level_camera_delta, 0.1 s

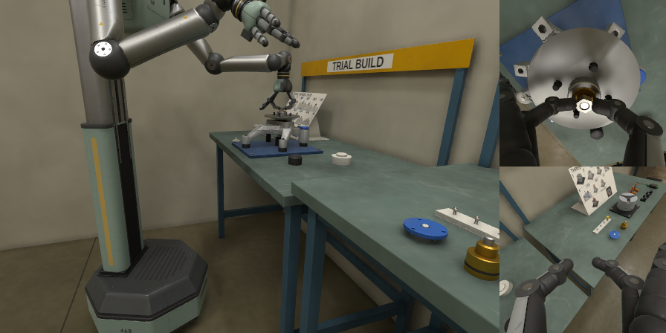R 100 -105 763, 74 54 -40, -48 0 -88, 25, tips 0 -22 145, 23 100 131, 0 21 147, -23 102 129. L 160 117 1411, 0 100 0, 98 0 -19, 17, tips 0 20 129, 23 -99 133, 0 -15 130, -23 -100 132. Base. Camera 1088, 0 28 96, 100 -1 0

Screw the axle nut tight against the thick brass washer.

R500500500500500500499t500499500i500503498m500500500r500500500 L499500500500555500484t500494497i500506505m500507496r500506505 B500500500
